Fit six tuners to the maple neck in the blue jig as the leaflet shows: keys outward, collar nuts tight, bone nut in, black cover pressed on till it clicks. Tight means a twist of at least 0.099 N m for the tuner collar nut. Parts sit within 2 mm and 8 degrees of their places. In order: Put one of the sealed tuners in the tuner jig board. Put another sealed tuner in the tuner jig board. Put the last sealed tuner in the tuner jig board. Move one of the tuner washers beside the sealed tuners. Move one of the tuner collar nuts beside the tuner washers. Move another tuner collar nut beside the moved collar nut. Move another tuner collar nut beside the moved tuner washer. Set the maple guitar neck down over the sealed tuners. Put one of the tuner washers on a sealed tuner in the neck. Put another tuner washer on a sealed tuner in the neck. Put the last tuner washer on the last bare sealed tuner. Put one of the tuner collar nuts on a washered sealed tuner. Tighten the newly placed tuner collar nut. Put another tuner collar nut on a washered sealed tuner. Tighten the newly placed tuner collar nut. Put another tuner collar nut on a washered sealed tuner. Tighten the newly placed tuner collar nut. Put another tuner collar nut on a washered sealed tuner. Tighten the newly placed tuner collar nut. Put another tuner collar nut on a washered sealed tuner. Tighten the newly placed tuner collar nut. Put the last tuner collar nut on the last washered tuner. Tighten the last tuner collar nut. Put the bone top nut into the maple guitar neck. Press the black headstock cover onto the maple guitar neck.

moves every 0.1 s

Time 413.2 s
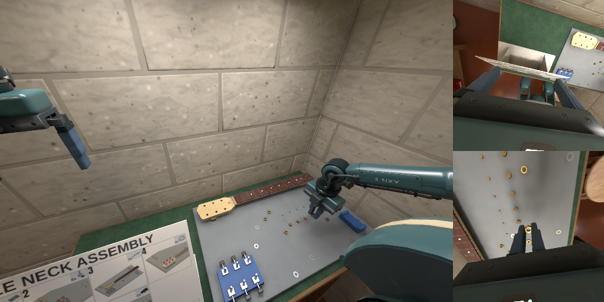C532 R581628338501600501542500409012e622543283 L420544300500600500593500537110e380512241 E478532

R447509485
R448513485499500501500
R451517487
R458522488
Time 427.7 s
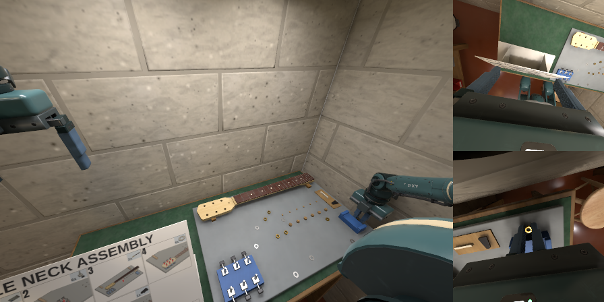C532 R640646345500600500534500406013e620550287 L420544300500600500593500537110e380512241 E478532

R498475500
R494469499
R478470496
R461475493
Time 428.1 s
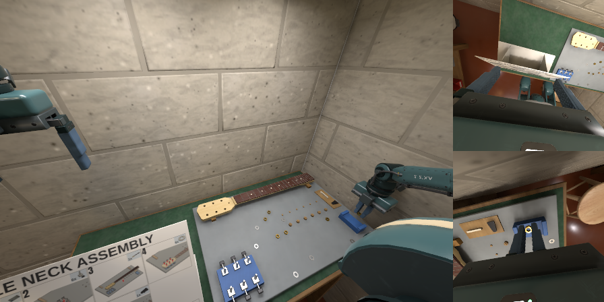C532 R633634344501600500534500406013e622542282 L420544300500600500593500537110e380512241 E478532

R449482491
R446487490500500501500
R445493489
R445495490
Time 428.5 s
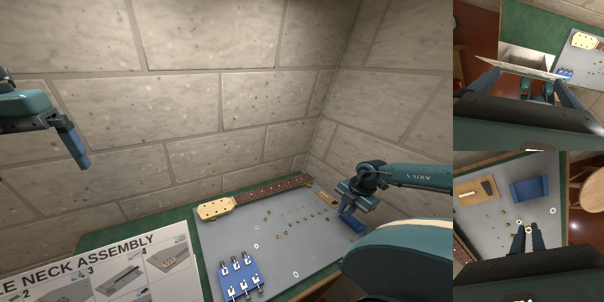C532 R611629341501600500534500406013e623536278 L421544300500600500593500537110e380512241 E478532

R443497490499500501500
R444498490
R444500490
R444502489500500501500
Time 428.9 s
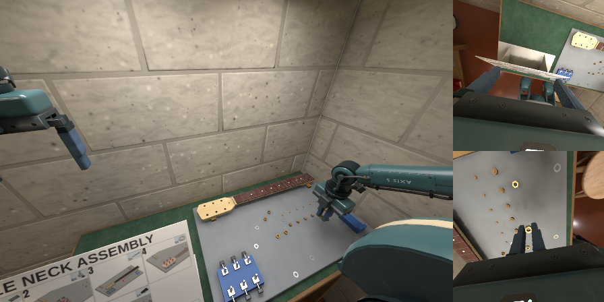C532 R588629337501600500534500406013e623539280 L420544300500600500593500537110e380512241 E478532

R444503489
R445504490
R445507490
R446509490
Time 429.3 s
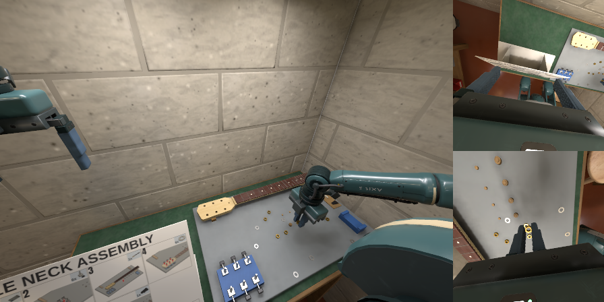C532 R565632333500600500534500406013e620548287 L420544300500600500593500537110e380512241 E478532

R447512490
R449515491e478533526
R456518492
R464520494
